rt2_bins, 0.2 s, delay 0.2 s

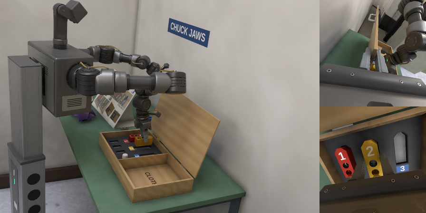R 432 -221 89, 17 -4 -98, -23 -97 0, 35. L 616 -130 323, -28 -93 -25, -94 21 25, 13. Base. Camera -556 -1457 880, 61 71 -35, 78 -62 12

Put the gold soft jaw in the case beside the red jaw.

0 127 127 123 128 128 128 198 128 128 128 128 128 128 225 128 128 128
